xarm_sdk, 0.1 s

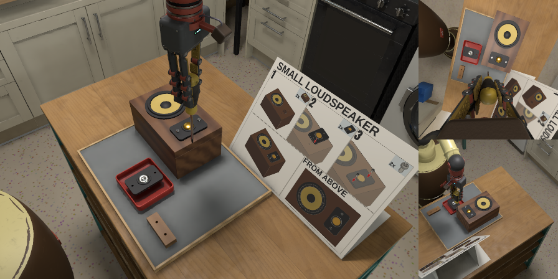R 544 -199 311, 0 0 -100, 99 11 -1, 30. Camera 120 -608 803, 52 43 -74, 64 -77 0
arm.set_servo_cartesian([543.9, -198.7, 310.9, -179.7, 0.2, 96.4])
arm.set_gripper_position(195)

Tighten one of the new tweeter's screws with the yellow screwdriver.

arm.set_servo_cartesian([552.0, -157.0, 326.3, -179.9, -0.4, 120.9])
arm.set_gripper_position(137)
